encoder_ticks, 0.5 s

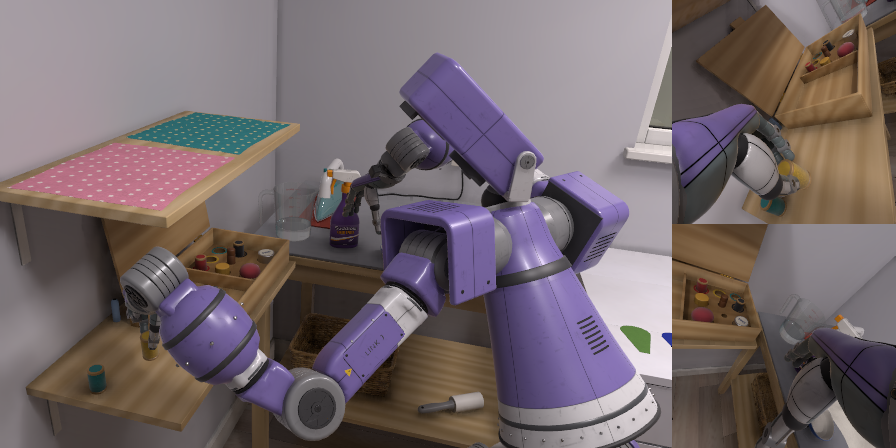R joints 138 10 -80 117 -106 104 -77, 413 75 183, 0 0 -100, 100 0 0, 96, tips 15 -12 123, 21 106 124, 4 106 125, -13 107 122. L joints 18 54 71 94 77 -99 -41, 324 603 111, 17 6 -98, -97 21 -15, 20, tips 16 -27 125, 24 -61 126, 6 -64 126, -10 -41 58. Torso joints 355. Base. Camera -486 836 676, 73 -56 -40, -58 -81 6
3617,2164,1135,3383,844,3234,1177,96,15,-12,123,21,106,124,4,106,125,-13,107,122,2249,2666,2855,3118,2927,917,1585,20,16,-27,125,24,-61,126,6,-64,126,-10,-41,58,355,0,0,2048

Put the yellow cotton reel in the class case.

3617,2164,1135,3383,844,3234,1177,96,15,-12,123,21,106,124,4,106,125,-13,107,122,2326,2697,2684,3148,2965,1024,1652,5,16,-39,122,24,-57,125,6,-57,124,-10,-42,56,355,0,0,2048
